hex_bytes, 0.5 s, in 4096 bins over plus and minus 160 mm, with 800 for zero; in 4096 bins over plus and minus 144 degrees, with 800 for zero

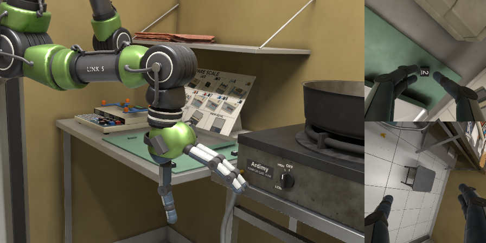R 48 273 625, 53 81 -25, 73 -59 -35, 126, tips 0 -75 146, 12 74 147, -12 74 147. L -34 385 1685, 3 99 10, 32 -11 94, 29, tips 0 24 145, 12 -23 146, -12 -23 146. Base. Camera 423, 1 21 98, 100 -5 0

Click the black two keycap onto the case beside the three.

8008008008008008000008008008008008008008008008007EE7F88458017FE806D5D8007C780180085880180085C803800800800
